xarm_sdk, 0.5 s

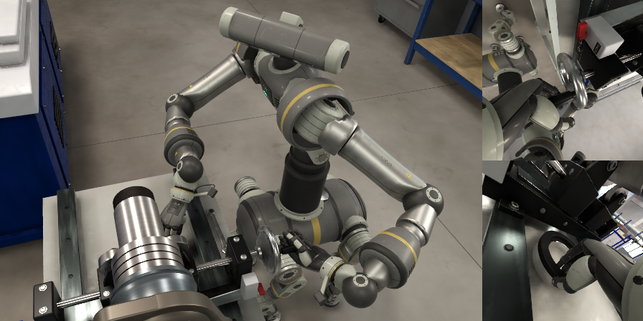R 567 235 43, 13 16 -98, 63 75 21, 18, tips 12 23 104, 17 54 107, 3 53 106, -10 56 102, -24 47 92. L 333 425 206, 45 -77 44, 0 50 87, 24, tips 13 -21 105, 18 -57 105, 3 -57 105, -10 -57 102, -23 -58 92. Camera 679 948 1006, -28 -68 -68, -94 33 6
right.set_servo_cartesian([567.2, 234.9, 43.0, 168.0, 0.0, 139.9])
right.set_gripper_position(187)
right.move_thumb(12.0, 23.3, 103.9)
right.move_index(16.6, 53.9, 106.7)
right.move_middle(3.1, 53.3, 106.2)
right.move_ring(-10.2, 56.0, 102.1)
right.move_little(-23.6, 47.4, 92.0)
left.set_servo_cartesian([333.3, 425.3, 206.3, 62.9, 13.1, 23.7])
left.set_gripper_position(248)
left.move_thumb(13.1, -20.6, 104.6)
left.move_index(17.6, -56.7, 105.3)
left.move_middle(3.5, -56.8, 105.4)
left.move_ring(-10.4, -57.2, 102.2)
left.move_little(-23.1, -58.3, 91.6)

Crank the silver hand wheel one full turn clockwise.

right.set_servo_cartesian([534.2, 198.9, 112.1, 167.9, 0.0, 139.9])
right.set_gripper_position(454)
right.move_thumb(12.9, 11.1, 104.2)
right.move_index(17.6, 66.0, 105.4)
right.move_middle(3.1, 66.4, 105.4)
right.move_ring(-10.2, 69.2, 102.1)
right.move_little(-22.8, 68.4, 91.3)
left.set_servo_cartesian([335.0, 416.9, 211.3, 62.8, 13.1, 23.7])
left.set_gripper_position(59)
left.move_thumb(12.5, -29.9, 104.7)
left.move_index(17.6, -47.0, 105.3)
left.move_middle(3.5, -47.1, 105.5)
left.move_ring(-10.4, -47.5, 102.3)
left.move_little(-23.2, -48.5, 91.6)
